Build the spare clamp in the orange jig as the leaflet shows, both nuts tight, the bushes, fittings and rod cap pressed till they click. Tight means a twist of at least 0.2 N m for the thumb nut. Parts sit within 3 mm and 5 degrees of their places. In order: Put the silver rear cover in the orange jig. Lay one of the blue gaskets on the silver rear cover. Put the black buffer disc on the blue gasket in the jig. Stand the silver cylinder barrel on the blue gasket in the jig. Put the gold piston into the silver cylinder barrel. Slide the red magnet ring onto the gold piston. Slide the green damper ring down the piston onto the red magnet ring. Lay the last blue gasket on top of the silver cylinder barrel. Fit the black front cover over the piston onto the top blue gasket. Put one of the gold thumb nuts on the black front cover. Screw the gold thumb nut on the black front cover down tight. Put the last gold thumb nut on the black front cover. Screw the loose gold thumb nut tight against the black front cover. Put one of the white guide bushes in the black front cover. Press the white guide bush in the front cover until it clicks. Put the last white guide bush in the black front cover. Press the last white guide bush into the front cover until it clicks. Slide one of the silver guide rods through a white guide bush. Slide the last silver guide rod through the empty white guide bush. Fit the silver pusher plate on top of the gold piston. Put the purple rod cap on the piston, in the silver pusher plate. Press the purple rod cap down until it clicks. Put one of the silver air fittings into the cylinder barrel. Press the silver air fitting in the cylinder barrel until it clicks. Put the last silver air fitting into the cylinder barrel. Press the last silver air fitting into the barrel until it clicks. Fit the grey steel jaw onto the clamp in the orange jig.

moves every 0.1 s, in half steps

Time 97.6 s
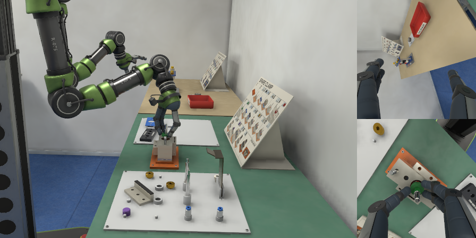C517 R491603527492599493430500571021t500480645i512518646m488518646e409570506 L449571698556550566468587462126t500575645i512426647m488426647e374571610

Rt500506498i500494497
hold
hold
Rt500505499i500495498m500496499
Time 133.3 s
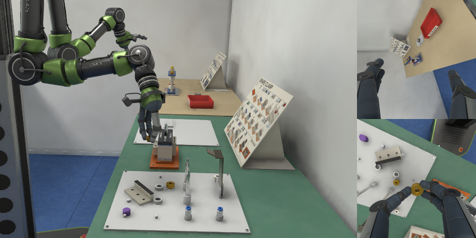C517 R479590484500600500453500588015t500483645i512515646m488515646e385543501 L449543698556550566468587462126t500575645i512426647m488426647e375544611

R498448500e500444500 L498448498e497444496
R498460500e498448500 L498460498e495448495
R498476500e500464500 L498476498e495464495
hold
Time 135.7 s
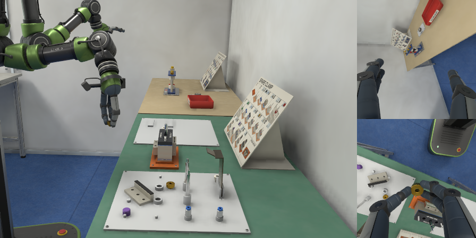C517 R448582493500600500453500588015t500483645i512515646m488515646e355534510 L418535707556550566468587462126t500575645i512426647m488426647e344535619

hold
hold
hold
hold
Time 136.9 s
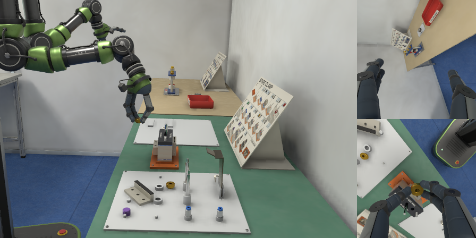C517 R468586514499600499418500557015t500483645i512515646m488515646e369535510 L419535706556550566468587462126t500575645i512426647m488426647e344535619

R589510608502432498500
R589512608502432498500
R586518606502434500500
R581524599502438500500
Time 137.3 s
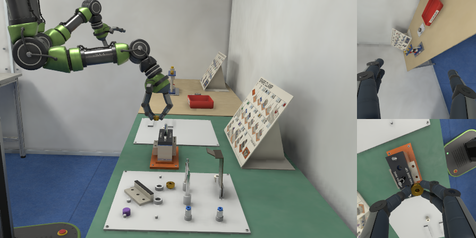C517 R482588532499600499403500523015t500483645i512515646m488515646e382534513 L418535706556550566468587462126t500575645i512426647m488426647e344535619

R562534574502452498500
R541538547502468498500
R518530523 L498498498
hold
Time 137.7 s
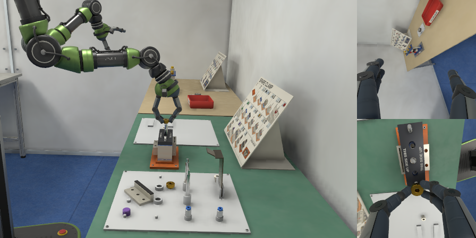C517 R491594542500600499400500501015t500483645i512515646m488515646e391532517 L419535707556550566468587462126t500575645i512426647m488426647e344535619

hold
hold
R500500498
hold
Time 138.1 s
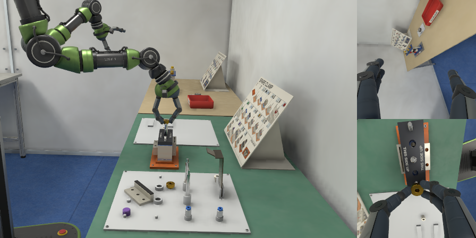C517 R491595542500600500400500501015t500483645i512515646m488515646e391532517 L419535706556550566468587462126t500575645i512426647m488426647e344535619

hold
hold
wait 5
R498506498
R500512498
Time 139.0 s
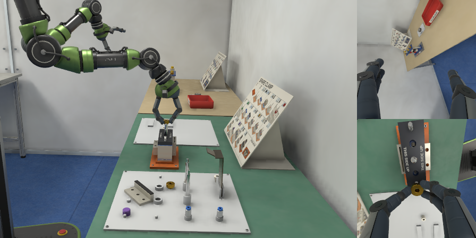C517 R491595542500600500400500501015t500483645i512515646m488515646e391532517 L419535707556550566468587462126t500575645i512426647m488426647e344535619

R500518498
R500518498
R498518500
R498518500
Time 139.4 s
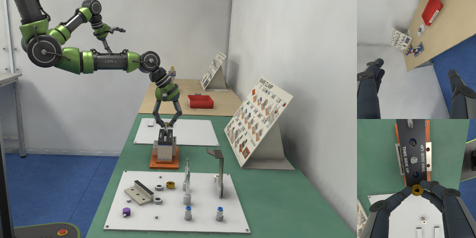C517 R491598542500600500400500501015t500483645i512515646m488515646e391532517 L419535707556550566468587462126t500575645i512426647m488426647e344535619

R498514498500510500500
R498508498500522500500
R498502498500544500500
R498500498500566500500
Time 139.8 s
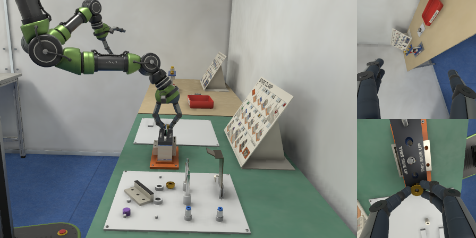C517 R491600542500600500401500511015t500482645i512515646m488515646e392532517 L419535707556550566468587462126t500575645i512426647m488426647e344535619

R498500498500590500500
R498502498500610500500
R498500498500624498500
R498500498500630498500
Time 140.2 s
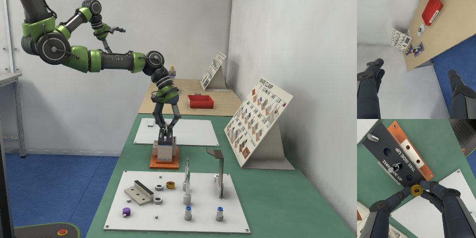C517 R491600542500600501421499562015t500482645i512514646m488514646e398530521 L419535706556550566468587462126t500575645i512426647m488426647e344535619

R498500498498630498500
R498500498498630500500
R498500498498630502500
R498500498500630502500
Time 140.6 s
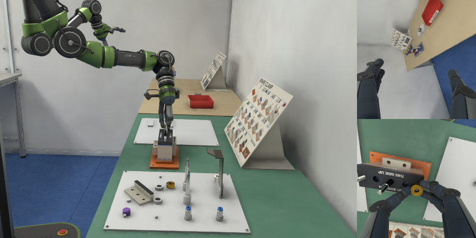C517 R491600542501600501482500598015t500482645i512514646m488514646e410524527 L419535706556550566468587462126t500575645i512426647m488426647e344535619

R498500498500632502500
R498500498500632502500
R498500498500630502500
R498500498500626502500
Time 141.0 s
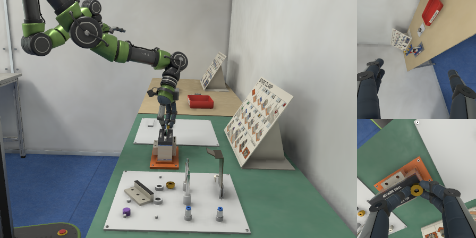C517 R491600542501600500544499590015t500482645i512514646m488514646e423516529 L418535707556550566468587462126t500575645i512426647m488426647e344535619

R496500499500610502500
R496500499500586502500
R498500498500554502500
R498500498502528502500
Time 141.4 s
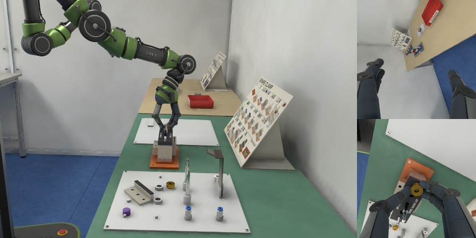C517 R491600542501600499588500548015t500482645i512514646m488514646e429511528 L419535707556550566468587462126t500575645i512426647m488426647e344535619

R498500498502512502500
hold
hold
hold
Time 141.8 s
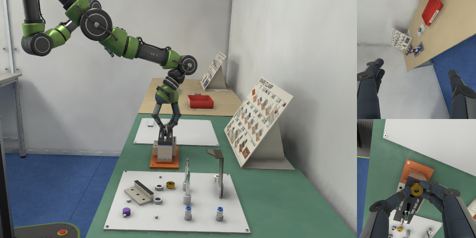C517 R491600542500600499590500543015t500482645i512515646m488514646e430511527 L418535707556550566468587462126t500575645i512426647m488426647e344535619

R498500500502498500500t500510496i500492497m500493497
R498500500502494500500t500499500i500499500m500499500
R498498500500484500500t500499500i500501500m500501500
R498494500500474500500t500498500i500503500m500502500
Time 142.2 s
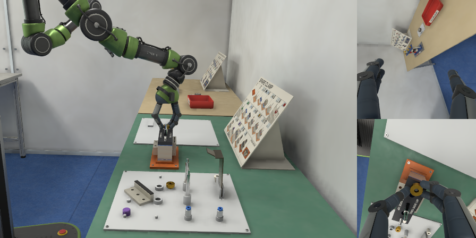C517 R491600542500600500588500547019t500480645i512516646m488516646e430511528 L419535707556550566468587462126t500575645i512426647m488426647e344535619

R498490498500462500500t500497500i500504500m500504500
R498488498500450500500t500496500i500506500m500507500
R498490498500424500500t500496500
R498492500500396500500t500498500i500504500
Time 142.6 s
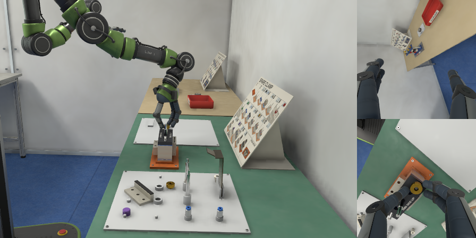C517 R491599542500600500569500573029t500476645i512521646m488522646e427513528 L419535706556550566468587462126t500575645i512426647m488426647e344535619

R496496501500376500500
R496496499500366500500
R496498499498362500500
R495498497498362498500
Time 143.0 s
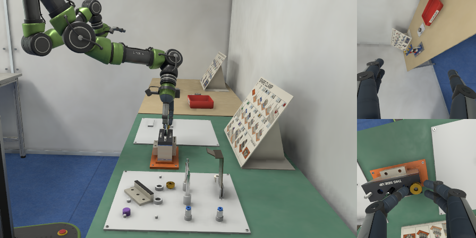C517 R491598542500600501511499599030t500475645i512523646m488523646e415521528 L419535707556550566468587462126t500575645i512426647m488426647e344535619

R497498496498362498500
R497498496500362498500
R497498496500362498500
R498498498500362498500
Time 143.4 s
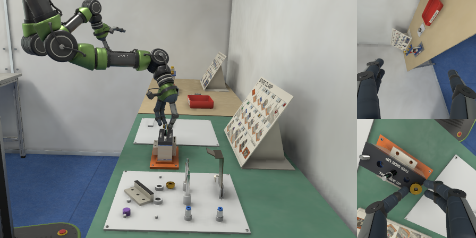C517 R491598542499600500431499573030t500475645i512523646m488523646e402528523 L419535707556550566468587462126t500575645i512426647m488426647e344535619

R498498498500362498500
R500500498502366498500
R500502498501388496500
R502504498503416495500
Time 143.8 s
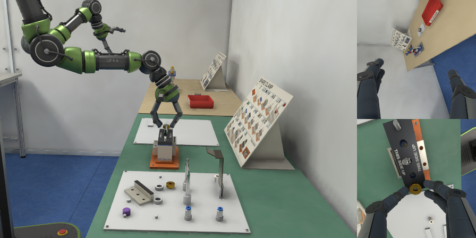C517 R491599542499600499401499511030t500475645i512523646m488523646e393532518 L419535707556550566468587462126t500575645i512426647m488426647e344535619

R502504498501446496500
R500506498502466498500
R500502498502482500500
hold
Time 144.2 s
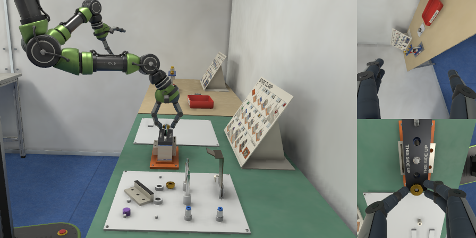C517 R491599542500600500400500491030t500475645i512523646m488523646e391532516 L419535707556550566468587462126t500575645i512426647m488426647e344535619

hold
R498500498500498500500
hold
hold
R498498500
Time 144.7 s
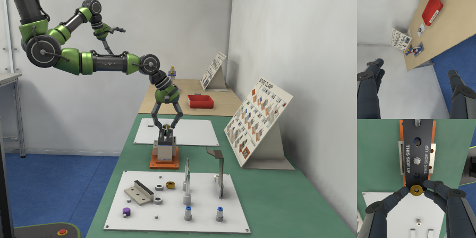C517 R491600542500600500401500490030t500475645i512523646m488523646e391532516 L419535707556550566468587462126t500575645i512426647m488426647e344535619

Rt500504500i500496500m500496500
R498498500500502500500
R498498500500504500500t500504500m500496500
Rt500504500i500496500m500496500
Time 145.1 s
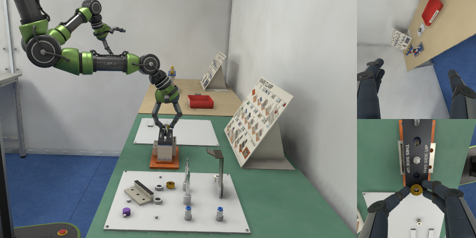C517 R491599542500600500400500491024t500479645i512519646m488520646e391532516 L419535707556550566468587462126t500575645i512426647m488426647e344535619

R498498498500504500500t500504500i500496500m500496500
R498498498500506500500t500499500m500496500
R498500498500510500500i500496500m500496500
R498500498500518500500i500496500m500496500
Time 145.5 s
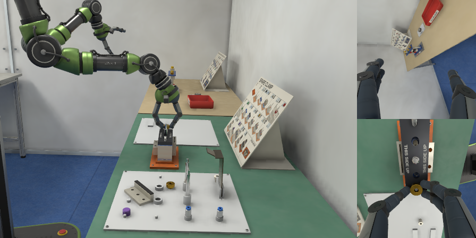C517 R491599542500600500400500495020t500478646i512516646m488516647e391532516 L419535707556550566468587462126t500575645i512426647m488426647e344535619

R498500498500534500500i500499500m500501500
R500500500500556500500t500509497i500496498m500496498
R500500500500580500500t500517494i500491496m500490496
R500498500500600500500t500522490i500487494m500484493
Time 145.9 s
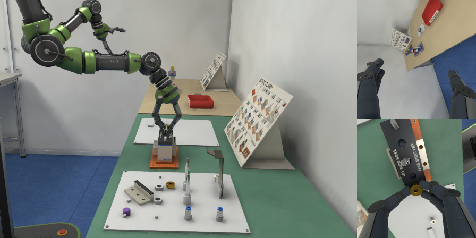C517 R491600542499600500404499527017t500481645i512514646m488515646e393532518 L419535706556550566468587462126t500575645i512426647m488426647e344535619

R498498500500616498500t500520492i500487495
R498498500498624498500i500487495
R498496498498628498500m500485494
R498496498498628498500
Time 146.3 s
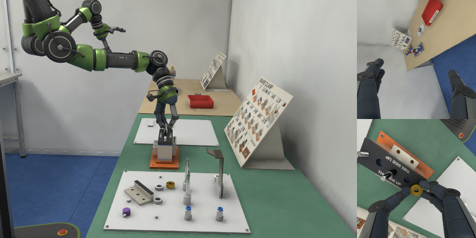C517 R491600542500600501442499581015t500481644i512514645m488514646e401529523 L419535706556550566468587462126t500575645i512426647m488426647e344535619

R498496498498630500500
R498496500498630500500
R498496500498628502500
R498496498498628502500
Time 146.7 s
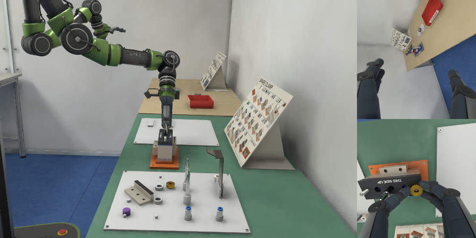C517 R491600542501600500510500599015t500481644i512514645m488514646e413522528 L419535706556550566468587462126t500575645i512426647m488426647e344535619

R498496498500628502500
R498496498500628502500
R498496498500618502500
R498496498500598502500
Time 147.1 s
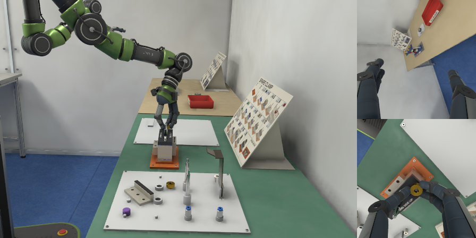C517 R491600542501600500571500571015t500481644i512514645m488514646e425514529 L419535707556550566468587462126t500575645i512426647m488426647e344535619

R498496498500570502500
hold
R498496498500518500500
hold
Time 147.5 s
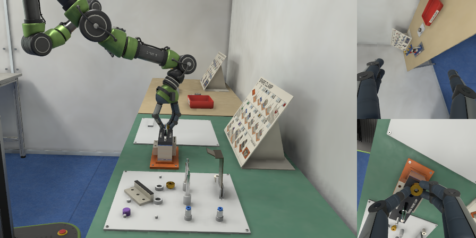C517 R491600542500600500585500552015t500481644i512514646m488514646e429511528 L419535706556550566468587462126t500575645i512426647m488426647e344535619

hold
hold
R498496498500498500500t500514495i500490496m500489496
R498496498500494500500t500505499i500496499m500496499
R498494498500484500500t500499500i500501500m500501500
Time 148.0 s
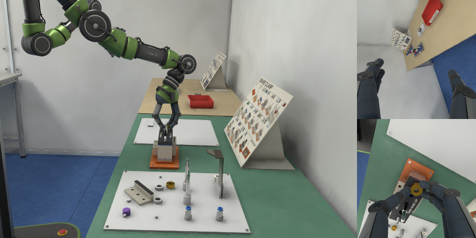C517 R491600542500600500585500553016t500481645i512514646m488514646e429512528 L419535707556550566468587462126t500575645i512426647m488426647e344535619

R498492498500474500500t500498500i500502500m500502500
R498490498500464500500t500497500i500503500m500503500
R498490498500452500500t500497500i500503500m500503500
R496494499500426500500
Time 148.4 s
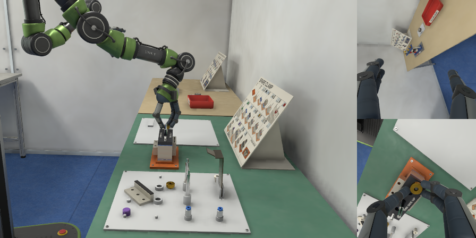C517 R491599542500600500577500564022t500478645i512517646m488517646e427513528 L419535707556550566468587462126t500575645i512426647m488426647e344535619

R496496501500398500500t500499500i500504500m500504500
R496498501500380500500i500504500m500504500
R496498499498372500500i500504500m500504500
R495498497498368500500
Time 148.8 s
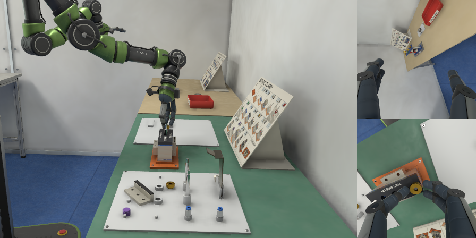C517 R491598542500600501532499595027t500476645i512521646m488521646e417520529 L419535707556550566468587462126t500575645i512426647m488426647e344535619

R497498496498368498500t500499500
R497498496498366498500
R497498496500368498500
R497498496500368498500
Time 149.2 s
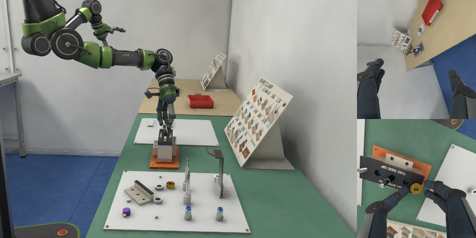C517 R491598542499600500451499587030t500476645i512523646m488523646e404527524 L419535707556550566468587462126t500575645i512426647m488426647e344535619

R498498498500368498500
R498498498500368498500
R498500498500372498500
R499502496502392498500
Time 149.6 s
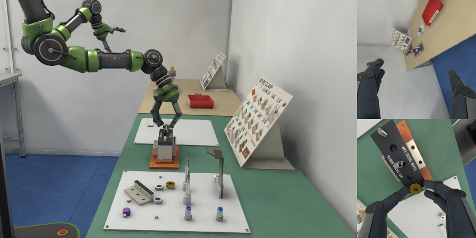C517 R491598542499600499405499532030t500476645i512523646m488523646e394531519 L419535707556550566468587462126t500575645i512426647m488426647e344535619

R501504496502418498500
R502504498502446498500
R500506498502466498500
R498504498502482498500
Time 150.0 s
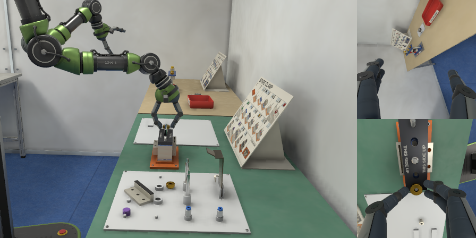C517 R491599542500600499400500494030t500476645i512523646m488523646e391532517 L419535706556550566468587462126t500575645i512426647m488426647e344535619

hold
hold
R498498500
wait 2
Rt500504500i500496500m500496500
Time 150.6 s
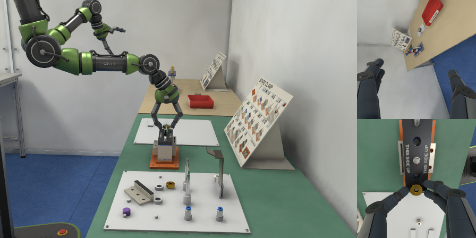C517 R491599542500600500400500490030t500476645i512523646m488523646e391532516 L419535707556550566468587462126t500575645i512426647m488426647e344535619

R498498500500502500500
Rm500496500
R498498500500504500500t500504500i500496500m500496500
R498500498500506500500t500499500i500496500m500496500
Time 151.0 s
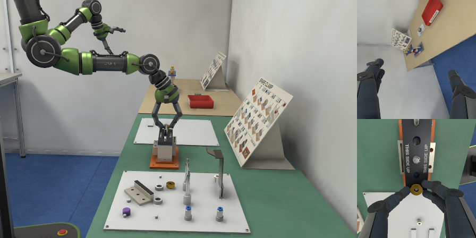C517 R491599542500600500400500492023t500479645i512519646m488519646e391532516 L419535707556550566468587462126t500575645i512426647m488426647e344535619

R498500498500508500500i500496500m500496500
R498500498500514500500i500496500m500496500
R498500498500524500500i500496500m500496500
R500500498500544500500i500501500m500495500
